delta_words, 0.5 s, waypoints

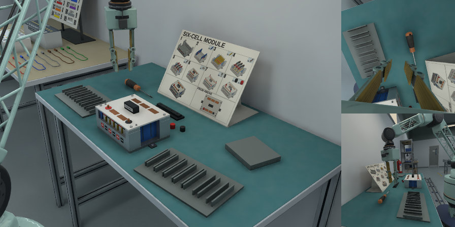R -200 522 1440, -1 100 -2, 96 1 27, 46. Camera 668, 0 46 89, 100 0 0

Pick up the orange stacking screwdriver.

R right 20 down 30 away 100 tipaway 1 ccw 23 tipright 1
